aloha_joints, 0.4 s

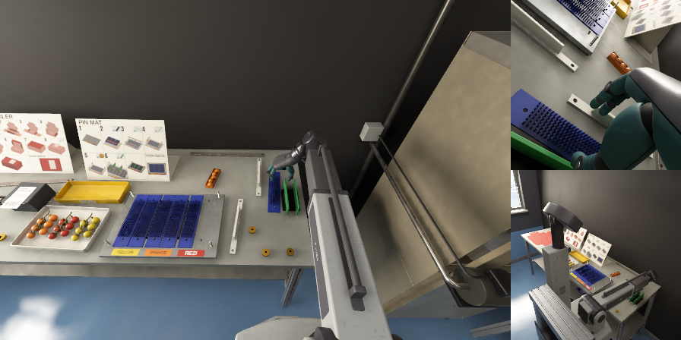R joints 3 86 170 37 -88 -92, 687 78 111, 0 1 -100, 5 100 1, 58, tips 15 11 122, 23 84 122, 7 84 122, -9 31 78, -18 32 70. Torso joints 701. Base. Head 1 46. Camera 35 173 832, 70 2 -72, 3 -100 0
[0.054, 1.509, 0.170, 0.653, -1.529, -1.612, 0.62, 0.015, 0.011, 0.122, 0.023, 0.084, 0.122, 0.007, 0.084, 0.122, -0.009, 0.031, 0.078, -0.018, 0.032, 0.070, 0.701, 0.000, 0.000, 0.000, 0.025, 0.800]

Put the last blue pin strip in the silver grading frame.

[0.048, 1.495, 0.187, 0.653, -1.516, -1.615, 0.63, 0.016, 0.012, 0.122, 0.023, 0.084, 0.122, 0.007, 0.085, 0.122, -0.009, 0.031, 0.077, -0.018, 0.033, 0.070, 0.701, 0.000, 0.000, 0.000, 0.027, 0.800]
